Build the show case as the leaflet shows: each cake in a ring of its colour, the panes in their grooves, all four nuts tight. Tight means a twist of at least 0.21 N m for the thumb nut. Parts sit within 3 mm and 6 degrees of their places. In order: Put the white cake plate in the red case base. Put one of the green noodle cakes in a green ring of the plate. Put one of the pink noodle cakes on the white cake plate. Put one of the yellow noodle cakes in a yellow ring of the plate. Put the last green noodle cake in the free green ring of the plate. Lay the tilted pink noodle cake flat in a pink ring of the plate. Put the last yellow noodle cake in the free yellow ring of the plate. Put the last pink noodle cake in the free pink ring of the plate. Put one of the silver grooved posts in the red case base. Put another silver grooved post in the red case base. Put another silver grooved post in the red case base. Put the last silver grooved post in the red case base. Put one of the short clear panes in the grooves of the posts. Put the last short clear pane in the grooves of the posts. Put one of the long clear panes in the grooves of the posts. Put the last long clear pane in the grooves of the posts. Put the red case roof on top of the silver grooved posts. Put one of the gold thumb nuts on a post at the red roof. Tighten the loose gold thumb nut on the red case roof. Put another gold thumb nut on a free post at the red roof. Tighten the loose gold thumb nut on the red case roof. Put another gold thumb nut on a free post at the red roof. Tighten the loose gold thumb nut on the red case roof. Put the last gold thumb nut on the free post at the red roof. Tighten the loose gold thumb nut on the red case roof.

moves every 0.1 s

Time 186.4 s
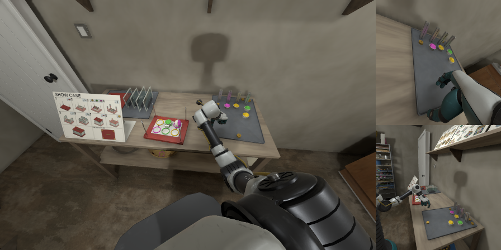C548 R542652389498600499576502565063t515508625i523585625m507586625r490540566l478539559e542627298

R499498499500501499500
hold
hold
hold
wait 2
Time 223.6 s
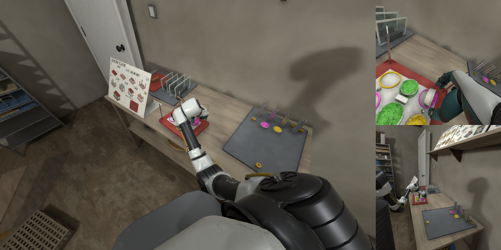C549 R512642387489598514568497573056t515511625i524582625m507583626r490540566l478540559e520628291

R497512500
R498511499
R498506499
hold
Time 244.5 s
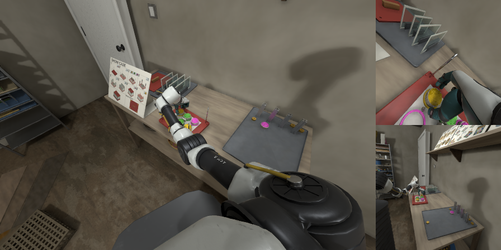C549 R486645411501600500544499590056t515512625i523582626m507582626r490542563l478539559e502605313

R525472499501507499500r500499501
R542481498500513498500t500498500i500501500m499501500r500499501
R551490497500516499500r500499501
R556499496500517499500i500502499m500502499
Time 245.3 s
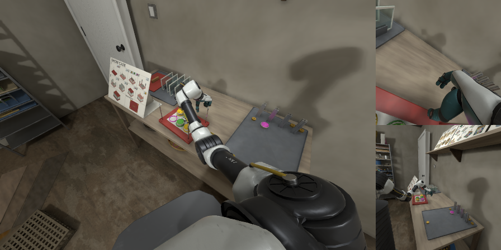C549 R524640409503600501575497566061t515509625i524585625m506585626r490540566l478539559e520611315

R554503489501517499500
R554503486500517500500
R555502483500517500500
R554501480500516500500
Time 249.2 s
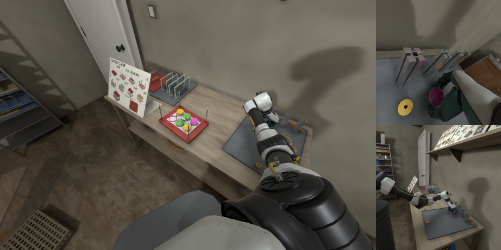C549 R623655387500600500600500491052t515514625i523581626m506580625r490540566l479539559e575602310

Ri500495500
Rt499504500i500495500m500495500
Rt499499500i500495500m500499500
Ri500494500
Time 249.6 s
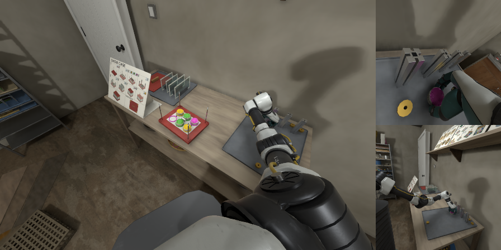C549 R623655387500600500599500490044t515516625i524575626m506575625r490540566l479539559e575602310

Rt500503500i500499500m500499500
Rt501509499i500499499m500497499r500500498l500500498
Rr500500497
Ri500497499m500496499l501500497
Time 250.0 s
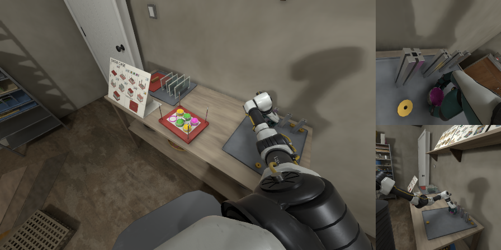C549 R623655387500600500599500490042t515517625i524575625m506575625r490540564l478539558e575602310

R499490498r500500497
R499478498r500500497l501501498
R498466498l500501498
R496460499500499500500
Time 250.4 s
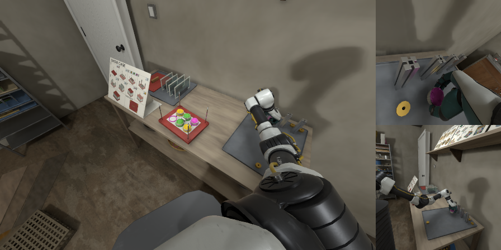C549 R623648387500600500599500490042t515518624i524574625m506575625r490540561l479540555e578601309

R487460504500496500500r500501498l500501498
R473464511500491500500
R460474517500486499500
R451486520500483499500
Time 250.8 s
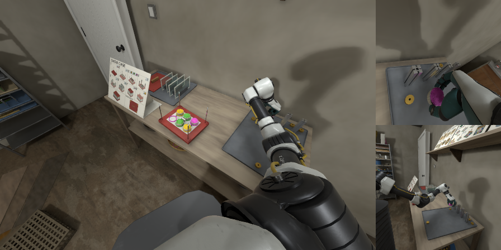C549 R613634392501600501600499502042t515518624i524574625m506575625r490541559l479541553e578599310

R447496519499483500500
R446501518499482500500
R445502517499482500500
R445501515499481500500
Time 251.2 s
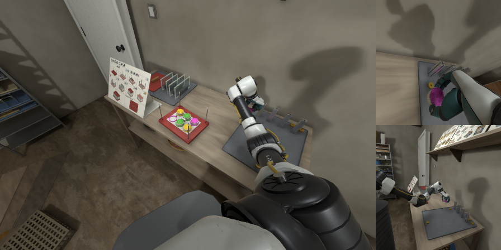C549 R591634400501600499596499527042t515518624i524574625m506575625r490541559l479541553e566605314

R445500513499481501500
R447499511499481502500
R448498509498481502500
R448495507498481502500
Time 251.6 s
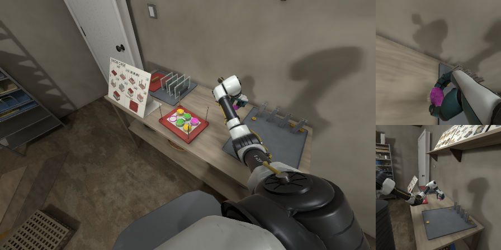C549 R569634405500600497585502552042t515518624i524574625m506575625r490541559l479541553e553609316

R447494505499482502500
R447493503499482502500
R447493502499481502500
R447492501500481503500
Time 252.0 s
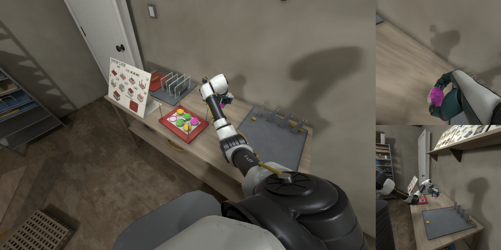C549 R548633407499600495569505573042t515518624i524574625m506575625r490541559l479541553e541611316

R446493499500481503500
R444494497500481502500
R444493495501481502500
R443494492501481501500
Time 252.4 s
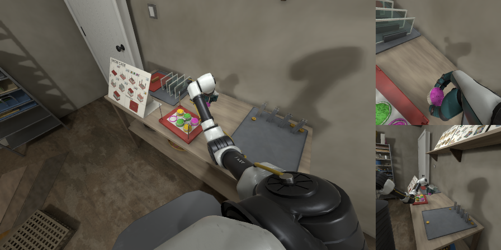C549 R525631407497600494546506588042t515518624i524574625m506575625r490541559l479541553e529613315

R444496490502481501500
R445497490502481501500
R447497490502481501500
R447498490502481501500
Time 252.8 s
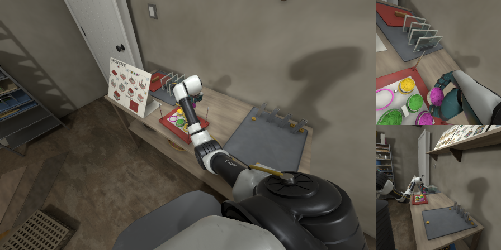C549 R502630403498600496520504598042t515518624i524574625m506575625r490541559l479541553e516614311

R448503490502481500500
R450508489502481500500
R456513490502482500500
R462519491502482500500
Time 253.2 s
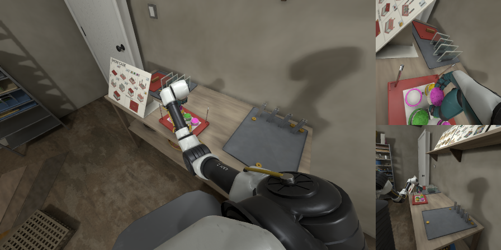C549 R482633400499600498493502600042t515518624i524574625m506575625r490541559l479541553e506615306

R472523493502484500500
R483524495501488500500
R493518497501493500500
hold
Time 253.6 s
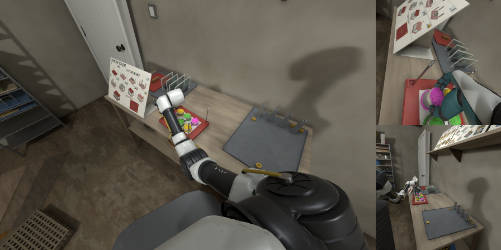C549 R474643398500600499476500597042t515518624i524574625m506575625r490541559l479541553e505616302

R500501499
R500498499
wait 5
R500498498
hold
hold
R500498499
R500499499
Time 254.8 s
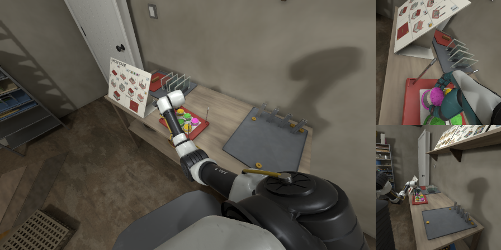C549 R474643398499600500475500597042t515518624i524574625m506575625r490541559l479541553e505617302

R500504498
R500510497
R499512497
R499509498
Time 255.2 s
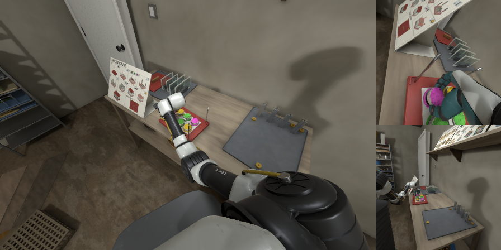C549 R474647398499600500475500597042t515518624i524574625m506575625r490541559l479541553e505618301

R499504499
hold
hold
hold
Rt501503500i499498500m500498500
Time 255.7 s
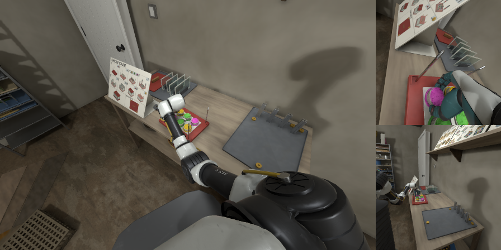C549 R474649398499600500475500597042t515518624i524574625m506575625r490541559l479541553e505618301

Rt500501500i500499500m500499500
Rt500498500i500502500m500502500
Rt500496500i500505500m500504500
Rt500494500i500507500m500507500r500500502l500499501
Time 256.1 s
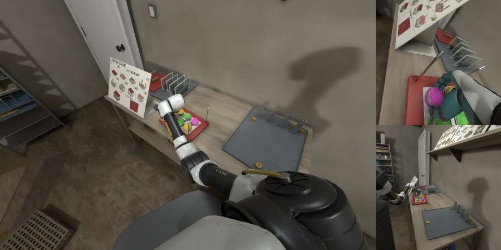C549 R474649398499600500475500597048t515515625i524578625m506578625r490541559l479541553e505618301

Rt500496500m500505500r500499503l500500503
Rr500498503
Rr500499503l500500503
R499492498
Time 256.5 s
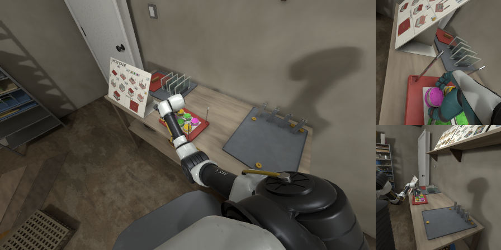C549 R474649398499600500475500597055t515511625i524582625m506582625r490539563l478540557e505618301

R500480499r500500502
R508471501500501499500t500501500i500499500m500499500r500500502l500499502
R523469504500503498500
R537474507500505498500t500502500r500501501
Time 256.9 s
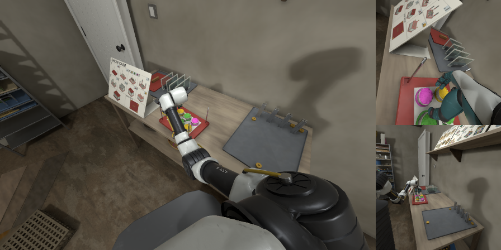C549 R480638399501600500478500598054t515512625i524581625m506581625r490539565l478539559e507617303

R547479510500505499500t500506499i499497500m500497499r500501499l501500499
R552484512500505499500t500505500i500495500m500495500r500501501l501500501
R553486512500505499500t499500500i500499500m500499500
R553487511500507499500t500504500i500497500m500498500r499500500l500499500
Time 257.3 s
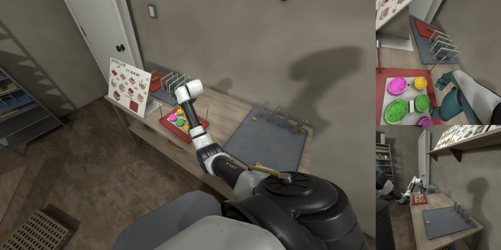C549 R499633404502600500484500599046t515516624i524577625m506578625r491540566l479539560e520617309

R553487510500509500500t500502500m500498500r499500500l500499500
R554488510500511500500t500504500r500500499l500500499
R555490510500512500500t500501500r500500501l500500501
R555492510500514501500t500504500i500498500m500499500r500500499l500501500
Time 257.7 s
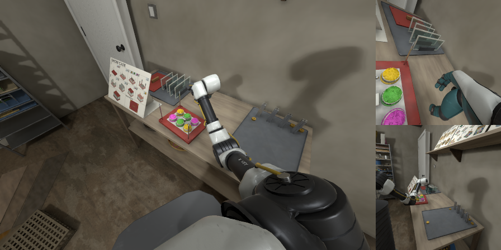C549 R524629409502600499501501600042t515519624i524576625m506576625r490540566l479539560e536615313

R555493508501516501500t500499500i500499500r500500501
R555493506501517501500
R555493505500517501500i500501500
R555492505500517501500l500499500
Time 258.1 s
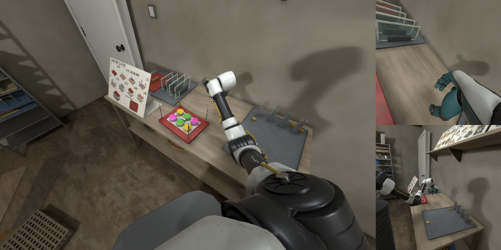C549 R547627412499600499525501597042t515518624i524575625m506575625r490540566l479540559e551611315

R555493504501517501500
R556494503501516501500
R556495502500514501500
R556495501500513501500
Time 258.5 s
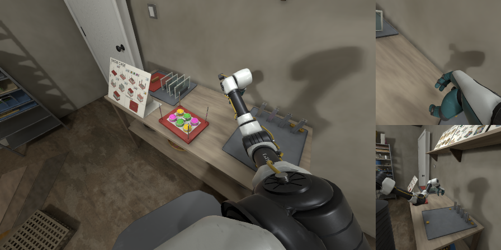C549 R570625414497600500546501589042t515518624i524576625m506575625r490540566l478539559e564605315

R555495500500511500500
R555495499500509499500
R556494499500508499500
R557494498500506499500
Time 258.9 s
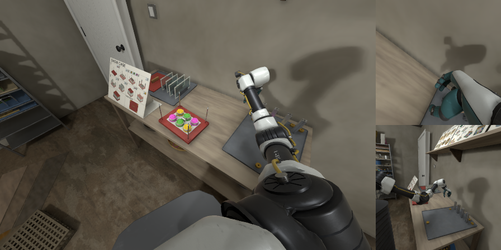C549 R590624414497600500556502583042t515518624i524576625m506575625r490540566l478539559e574597315

R556494497500505498500
R555496495500504498500
R553499495501504498500
R547501495501504498500
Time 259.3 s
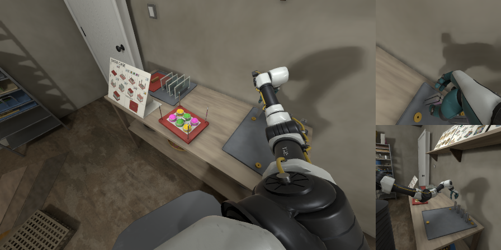C549 R616624413499600500562500579042t515518624i524576625m506575625r490540566l478539559e580590316

R531504496500504499500
R516504497500503499500
hold
R500499498
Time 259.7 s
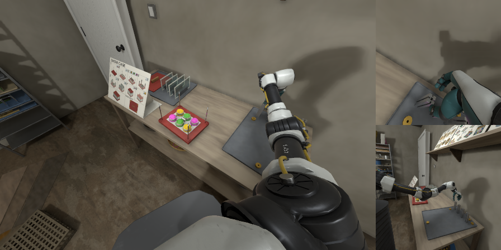C549 R623625413500600500564500577042t515518624i524576625m506575625r490540566l478539559e579587318

hold
hold
R499498497
hold
hold
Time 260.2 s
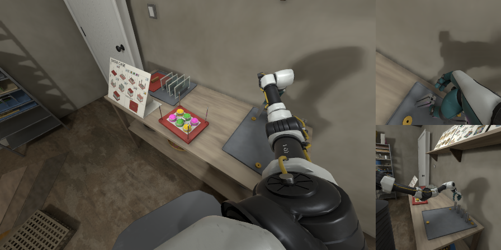C549 R623626413500600500564500577042t515518624i524576625m506575625r490540566l478539559e579587318

hold
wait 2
R498497497
hold
hold
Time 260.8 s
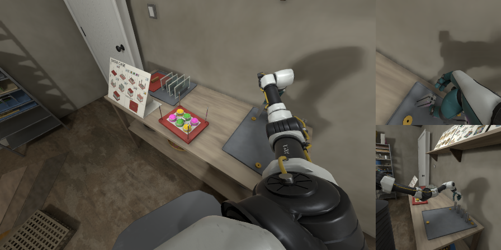C549 R623625412500600500564500577042t515518624i524576625m506575625r490540566l478539559e579587317

hold
R499507497t500503500i500499500m500499500
R498517496500501500500t500506500i500498500m500498500r500500497l501501498
R498522496t500505500i500495500m500495500r500500499l501500500
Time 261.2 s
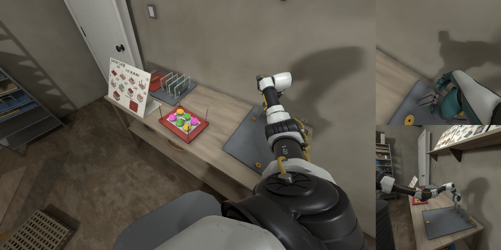C549 R623629412500600500565500576039t515520624i524575625m506574625r490540566l478539559e579589317

R499518497i500495500r500500501
R499510497501500500500t500503500i500499500m500499500r500500501l500500501
R498502497t500506499i500498500m500498500r500501498l500501498
Rt500502500m500499500r500500499l500501500
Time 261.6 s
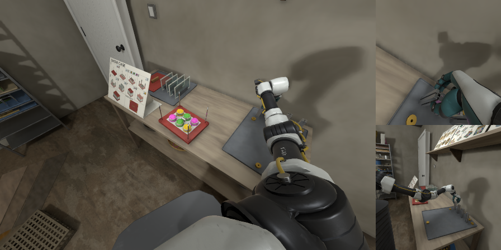C549 R622635412500600500565500576029t515526624i524571625m506570625r490541565l479539558e578591316

Rt500503499i500497499m500497499r500500498l500500499
Rt500503500i500495500m500495500r500500502l500499502
hold
Rm500496501
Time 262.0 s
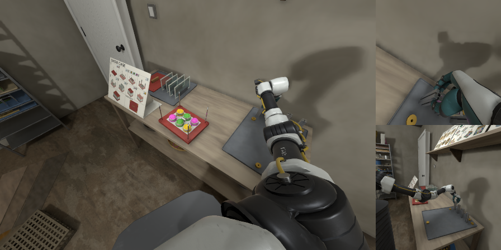C549 R622635412500600500565500576022t516529624i524566625m506566625r490540566l479539560e578591316

Rt499498500i500495500m500495500
Ri500495500m500501500
Rt500501500i500499500m500499500
Rt501508499m500498499r500500498l500501498
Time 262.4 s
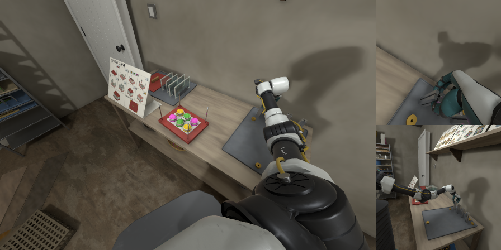C549 R623635412500600500565500576022t515527624i524564626m506565626r490541566l479539560e578591316

Rr500500497l501500497
Ri500498499m500496499l501500497
Ri499496499r500500497l501500497
Rt500505499r500500497
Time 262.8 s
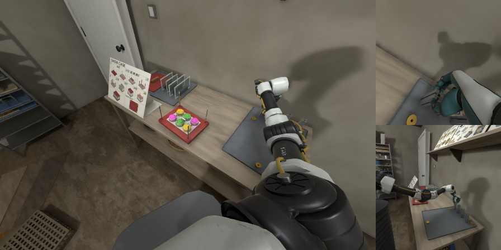C549 R622635412500600500565500576020t516529624i524565625m507564626r490540563l479539557e578591316

R499491498l500501498
R499479497r500501498
R497469497500499500500
R491466497500498500500r500501498l500501499
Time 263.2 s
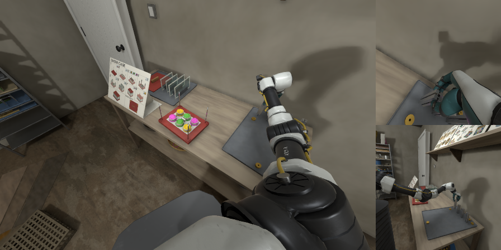C549 R622627412500600500564500577020t515529624i523564625m507564626r490541560l479540555e580589315

R479471498500495500500
R462478498499490501500
R450483498498487501500
R445486497499485501500
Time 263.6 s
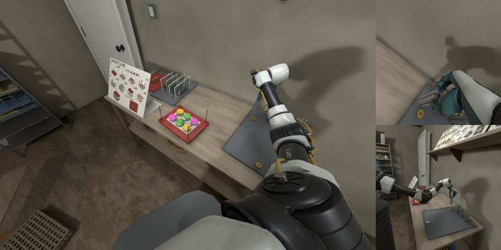C549 R606619412500600499553501585020t515529624i523564625m507564626r490542559l479541554e583590313

R444488498499485501500
R444488498499484502500
R443488499499484502500
R443488497500483501500
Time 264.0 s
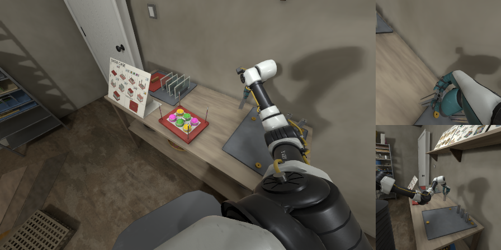C549 R583615411499600498533503595020t515529624i523564625m507564626r490542559l479541554e580594313

R442488496500482501500
R442488496500482501500
R443488496500482501500
R443489496501481501500
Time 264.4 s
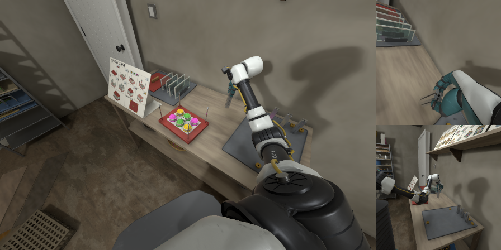C549 R559611410499600498507502600020t515529624i523564625m507564626r490542559l479541554e571599316

R444489495501481500500
R444488493501481500500
R445487491501481500500i500498500
R446486491502481500500
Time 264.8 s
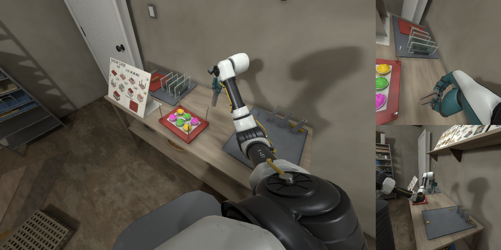C549 R539607408499600499483501599020t515529624i523564626m507564626r490542559l479541554e558603319

R446486491502482500500
R445486491501483499500
R444487490500484499500
R444487490500485500500
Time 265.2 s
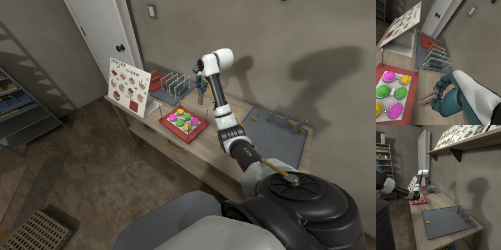C549 R514602405501600500457500590021t516529624i523564626m507564626r490542559l479541554e540604323

R444487490501486500500
R444487491501487500500
R444487491500489500500
R446486491500490500500
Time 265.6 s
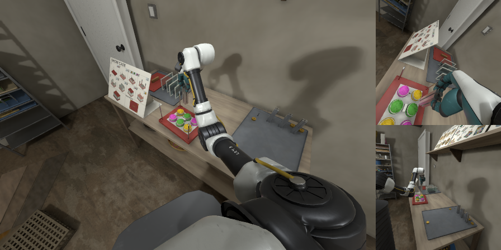C549 R491598402500600501442499581021t515529624i523564626m507564626r490542559l479541554e521601323

R445485491500490500500
R445486491500491500500
R445487491500492500500
R446490492500492500500
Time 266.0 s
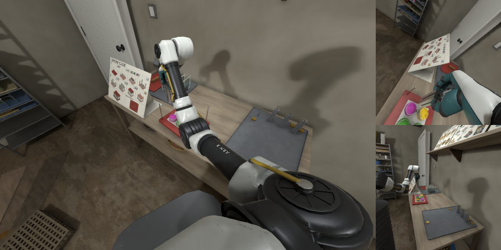C549 R469593399501600501432500573021t515529624i523564626m507564626r490542559l479541554e503594322

R454494493500493500500
R466499495500494500500
R481501496
R492500497500498501500
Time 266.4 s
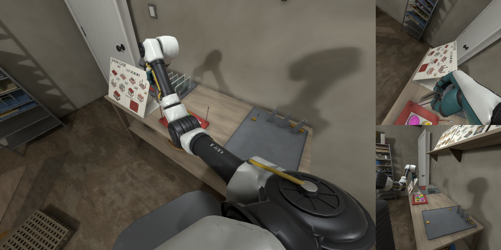C549 R457593397501600500427501568021t516529624i523564626m507564626r490542559l479541554e495589320

R498498498
R500498499500500500500
hold
hold
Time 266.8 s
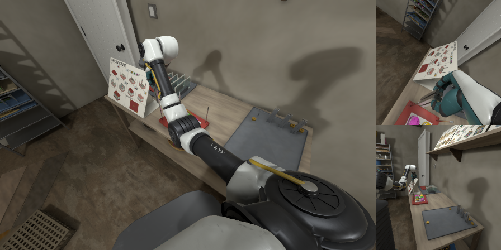C549 R456593397501600500426500568021t515529624i523564626m507564626r490542559l479541554e494589320

hold
R500500497500498501500
R500502497501497502500
R500503497
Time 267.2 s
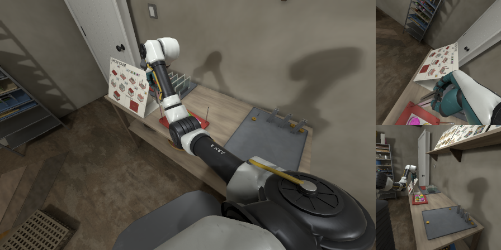C549 R456594397499600501425499566021t515529624i523564626m507564626r490542559l479541554e495590320

R500503498
R499503498
R499504498
R498503498500500499500
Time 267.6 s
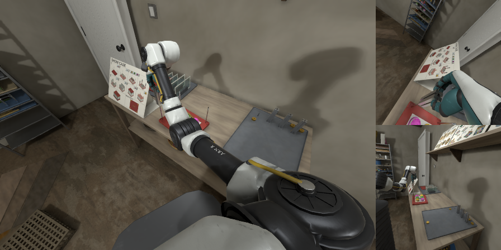C549 R456596397499600501425499566021t515529624i523564626m507564626r490542559l479541554e496591319

R497502498500500498500
R496502498500500497500
R496502498
R497502498500500498500
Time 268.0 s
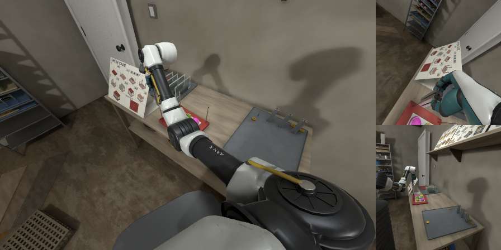C549 R455598397502600501425501566021t515529624i523564626m507564626r490542559l479541554e494591318

R498503498
R499503499
R500504499
R501503499501500501500
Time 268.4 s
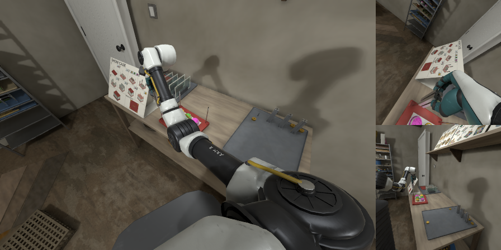C549 R455600397503600500425502566021t515529624i523564626m507564626r490542559l479541554e494591318

R501503498
R501501498
hold
hold
hold
